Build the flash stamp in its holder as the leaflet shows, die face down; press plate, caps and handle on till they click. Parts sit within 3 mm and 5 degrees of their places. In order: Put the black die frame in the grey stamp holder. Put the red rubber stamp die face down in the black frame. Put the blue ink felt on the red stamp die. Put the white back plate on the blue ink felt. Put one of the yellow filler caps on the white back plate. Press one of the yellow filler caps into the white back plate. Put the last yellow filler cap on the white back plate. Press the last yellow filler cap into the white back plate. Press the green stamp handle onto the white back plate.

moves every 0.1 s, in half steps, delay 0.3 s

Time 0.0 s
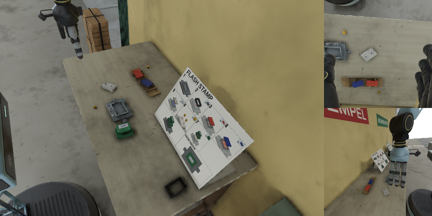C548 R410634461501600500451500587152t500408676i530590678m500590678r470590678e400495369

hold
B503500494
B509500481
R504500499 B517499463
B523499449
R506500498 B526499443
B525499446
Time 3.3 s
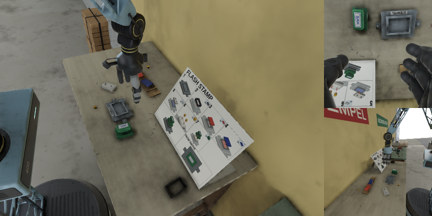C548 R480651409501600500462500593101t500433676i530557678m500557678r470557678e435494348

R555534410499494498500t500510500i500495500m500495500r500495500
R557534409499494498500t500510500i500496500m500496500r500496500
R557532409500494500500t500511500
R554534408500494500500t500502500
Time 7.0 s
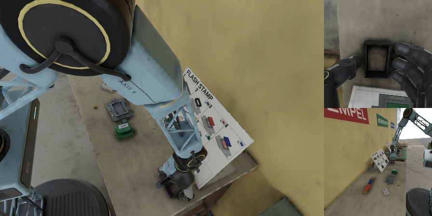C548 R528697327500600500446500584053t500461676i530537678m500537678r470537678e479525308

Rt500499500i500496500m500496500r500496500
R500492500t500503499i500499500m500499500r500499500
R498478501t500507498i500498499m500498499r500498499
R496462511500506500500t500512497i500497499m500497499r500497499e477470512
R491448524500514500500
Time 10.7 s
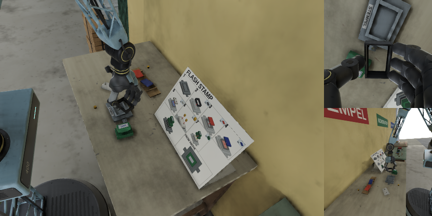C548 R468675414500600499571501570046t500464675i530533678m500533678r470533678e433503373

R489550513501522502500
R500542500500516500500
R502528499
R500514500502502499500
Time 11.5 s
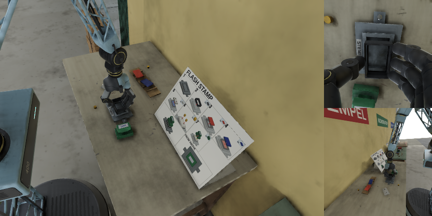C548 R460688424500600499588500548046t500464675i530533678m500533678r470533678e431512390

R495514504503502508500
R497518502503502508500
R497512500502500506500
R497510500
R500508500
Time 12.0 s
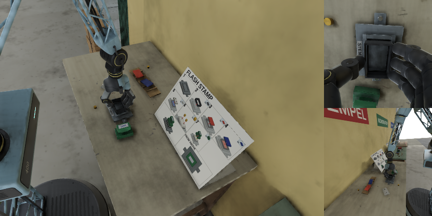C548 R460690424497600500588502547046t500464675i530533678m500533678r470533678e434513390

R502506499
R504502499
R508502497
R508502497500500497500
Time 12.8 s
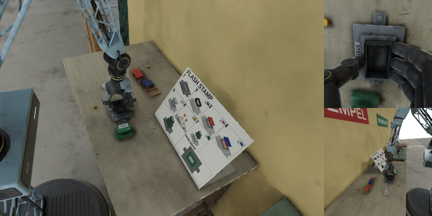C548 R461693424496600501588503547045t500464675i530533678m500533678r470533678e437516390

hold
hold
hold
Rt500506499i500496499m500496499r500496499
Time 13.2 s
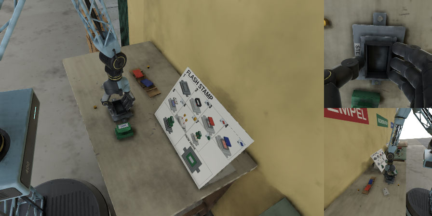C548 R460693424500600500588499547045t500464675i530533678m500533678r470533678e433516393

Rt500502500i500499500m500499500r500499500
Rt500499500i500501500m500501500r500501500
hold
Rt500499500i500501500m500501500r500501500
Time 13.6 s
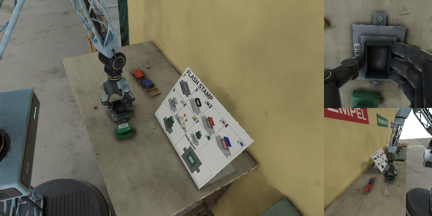C548 R460693424501600500588499547046t500464675i530533678m500533678r470533678e432516393

Ri500501500m500501500r500501500
Rt500497500i500503500m500503500r500503500
Rt500496500i500504500m500504500r500504500
R500500500t500497500
hold
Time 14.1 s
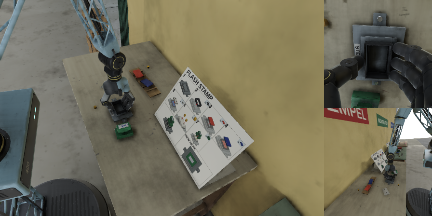C548 R460693424501600500588499547049t500462676i530535678m500535678r470535678e432516393

R500496500
R500480500t500499500i500501500m500501500r500501500
R500460507
R509450536
R518452571
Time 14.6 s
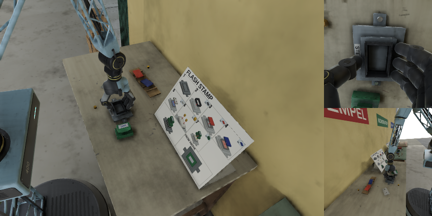C548 R460693425501600500588499547056t500459676i530538678m500538678r470538678e432515393

R525466598
R529480610
R535490611
R535494611
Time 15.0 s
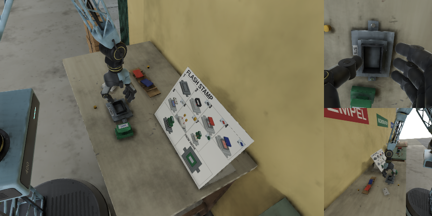C548 R462683434501600501588499547057t500459675i530539678m500539678r470539678e426512393

R533496610
R532498611
R530500612
R528500609502502499500
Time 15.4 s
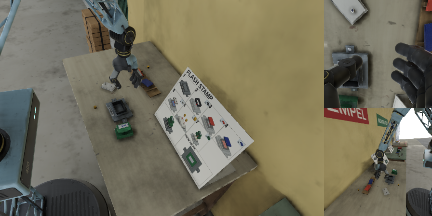C548 R468681454500600500588500547057t500459675i530539678m500539678r470539678e426518400

R525502601
R525506591
R523512575
R519514556
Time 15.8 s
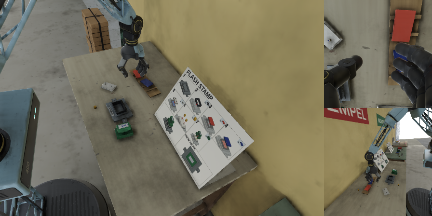C548 R474681477500600499589500546057t500459675i530539678m500539678r470539678e428529410

R511516532
R504520512
R501514502
R500506500
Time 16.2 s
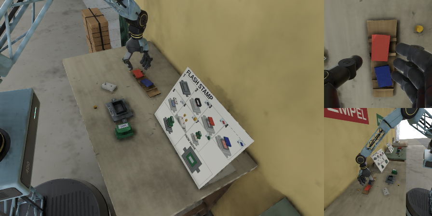C548 R479683493500600499589500546057t500459675i530539678m500539678r470539678e429541418

hold
hold
R500504497t500501500i500499500m500499500r500499500
R502508496t500505500i500495500m500495500r500495500
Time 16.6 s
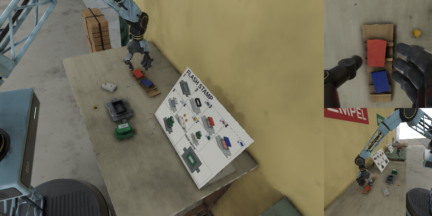C548 R479686495501600500589499546057t500459675i530539678m500539678r470539678e430543419

R502514496498500501500t500508500i500492500m500492500r500492500
R503520498t500511500i500489500m500489500r500489500
R502522499t500511500i500489500m500489500r500489500
R502522499t500501500i500499500m500499500r500499500
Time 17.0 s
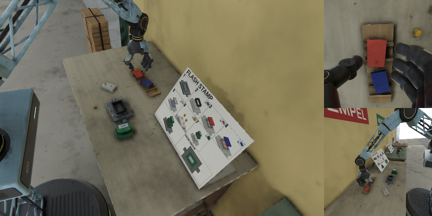C548 R479687495501600500589499546052t500461676i530536678m500536678r470536678e430544419

R502518499t500504499i500498499m500498499r500498499
R502516499t500502500i500498500m500498500r500498500
R500512500t500504500i500496500m500496500r500496500
Rt500503501i500496501m500496501r500496501
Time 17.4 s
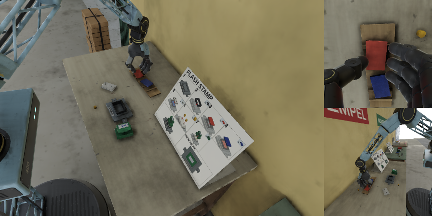C548 R480691495500600499589500546035t500470676i530528678m500528678r470528678e432547421

R500502500t500501500i500499500m500499500r500499500
Rt500505498i500498499m500498499r500498499
Rt500509498i500495499m500495499r500495499
Rt500509498i500495499m500495499r500495499
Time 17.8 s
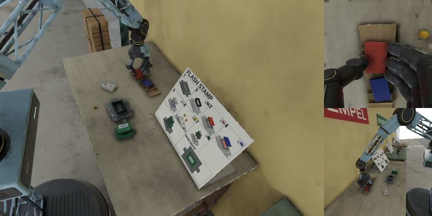C548 R480693495500600500589500546028t500473676i530524678m500524678r470524678e432548421

Rt500505499i500497500m500497500r500497500
Rt500499500i500501500m500501500r500501500
Rt500504499i500498499m500498499r500498499
Rt500509498i500495499m500495499r500496499
Rt500510497r500495499
hold
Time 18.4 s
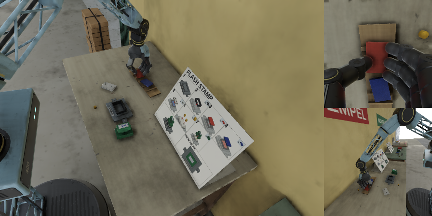C548 R480694495500600500589500546020t500478674i530521678m500521678r470521677e432548421

R499496498i500495498m500495498
R498484494
R498470487
R492458466
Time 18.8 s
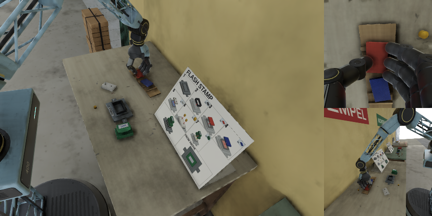C548 R480693495500600500589500546019t500479675i530521678m500521678r470521678e432548421

R488456449
R488464449
R490478463498500501500
R494492482
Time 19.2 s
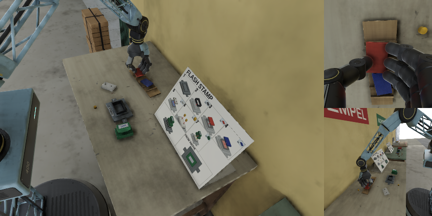C548 R479688491500600500589500546019t500478675i530521678m500521678r470521678e431543419

R498498494
hold
hold
R494496485e490490497
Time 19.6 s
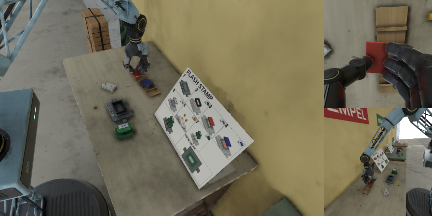C548 R477683484500600500589500546019t500478675i530521678m500521678r470521678e430535414

R488494467
R481492440
R481494417
R478496402
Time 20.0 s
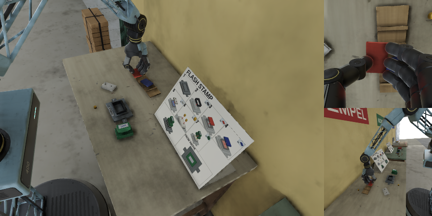C548 R476683482500600499589500546019t500478675i530521678m500521678r470521678e428533413

R474496397
R470498395
R470498395
R470500398
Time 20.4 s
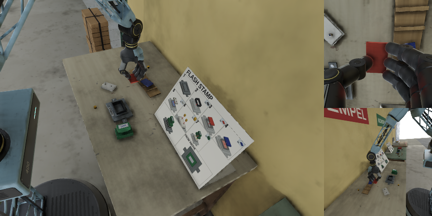C548 R473682467500600500589500546019t500478675i530521678m500521678r470521678e428525407

R472502404
R475504412
R479506421
R484506435
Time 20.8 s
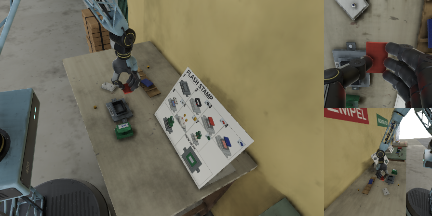C548 R467682446500600500589500546019t500478675i530521678m500521678r470521678e427516397

R486508448
R491510467
R495512484
R498510494
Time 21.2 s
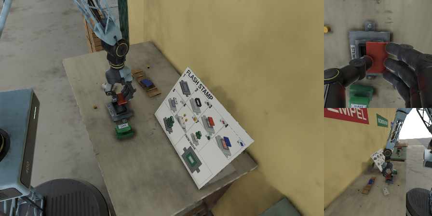C548 R462683428500600500589500546019t500478675i530521678m500521678r470521678e428510389

hold
hold
hold
R501508502501498504500
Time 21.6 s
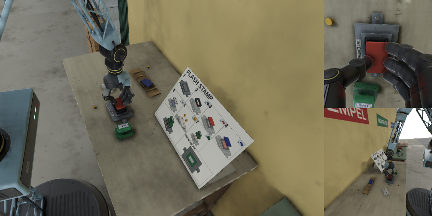C548 R461685425500600499589500546019t500478675i530521678m500521678r470521678e429511390

R503514500502498509500
R503518500502500509500
R502514499500500507500
R499512498501500504500
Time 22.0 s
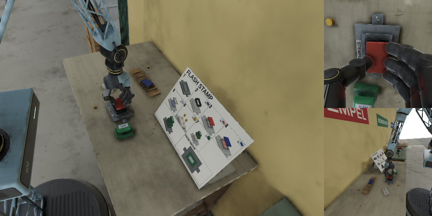C548 R461686425498600500588502547019t500478675i530521678m500521678r470521678e430511389

R502508499
R503504498
R506500498
R508502497
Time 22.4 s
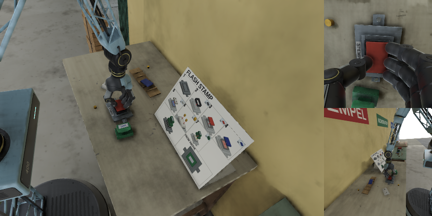C548 R461689425494600500588506547019t500478675i530521678m500521678r470521678e436514389

R509502496500500497500
R506502498501500494500
R498500501498500491500
R497502502498500491500
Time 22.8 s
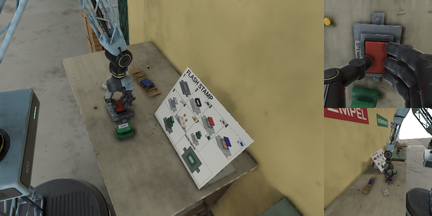C548 R461690425494600500588506547019t500478675i530520677m500520677r470520678e437514388

R494504502500500493500
R496504501
hold
R500502500499500498500
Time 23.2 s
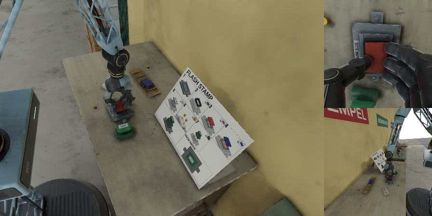C548 R461690425498600500588502547019t500477675i530520677m500520677r470520677e434514391

hold
hold
hold
Rt500507497i500498499m500498499r500498499
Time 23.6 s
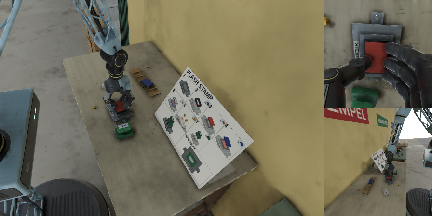C548 R461690425500600499588500547019t500478675i530520677m500520677r470520678e432514392

Rt500500499i500502500m500502500r500502500
Rt500496501i500504501m500504501r500505501
Rt500495501i500505501m500505501
Rt500495501
R500496500m500502500
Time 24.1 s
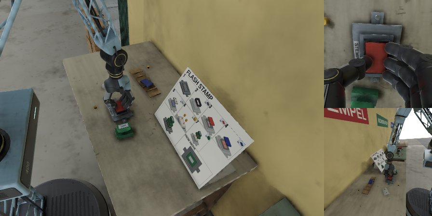C548 R461690425500600499588500547020t500477675i530521677m500521677r470521677e432514392

R501480502t500499500
R504460509500498500500
R520454537499494498500
R538462569496490498500
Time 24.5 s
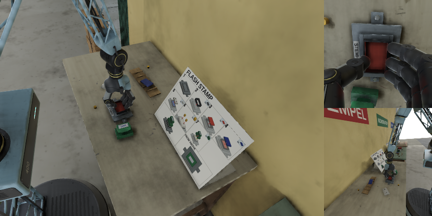C548 R461690425500600499588500547029t500473676i530525678m500525678r470525678e431514392

R552476591493488498500
R557488597492488496500
R558496599492488496500
R559500601495488496500
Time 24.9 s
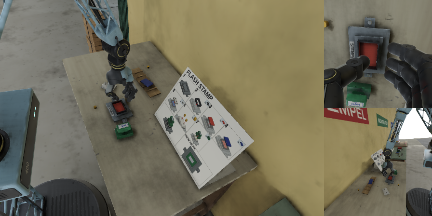C548 R465682432501600499587500550029t500473676i530525678m500525678r470525678e428511391

R562504598495486496500
R560506595495486496500
R554508590495488496500
R545512581495490496500
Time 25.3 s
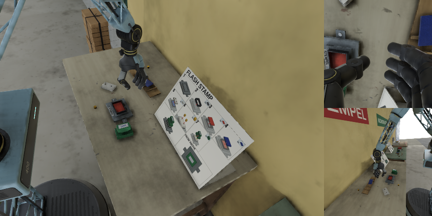C548 R477681452503600493582502557029t500473676i530525678m500525678r470525678e429521402

R539514566498492497500
R530518550498494497500
R519520529499496498500
R507520512500496497500
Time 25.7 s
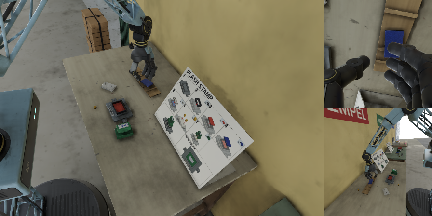C548 R488682471505599489577503564029t500473676i530525678m500525678r470525678e433534412

R502512503502498499500
hold
hold
R499500498
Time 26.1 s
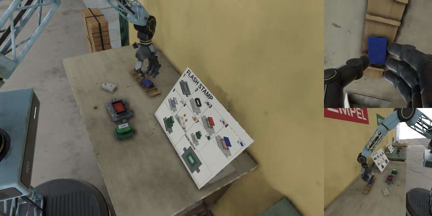C548 R493686478507599487574504567029t500473676i530525678m500525678r470525678e435542416

hold
hold
R499508498502500499500r500499500
R500518497502500496500t500504499i500498500m500499500r500497499
